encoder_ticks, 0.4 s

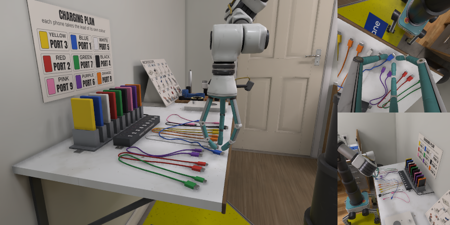R joints 52 35 -110 122 38 -75 10, 311 -49 32, 1 0 -100, 0 100 0, 23, tips 0 -27 200, 12 7 200, -12 7 199. Torso joints 520. Base. Camera 267 562 286, 30 -92 -25, -95 -30 -2
2636,2452,792,3433,2482,1194,2158,23,0,-27,200,12,7,200,-12,7,199,520,0,0,2048

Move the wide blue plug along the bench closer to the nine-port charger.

2648,2447,803,3411,2506,1203,2136,23,0,-27,200,12,7,200,-12,7,200,520,-16,0,2047
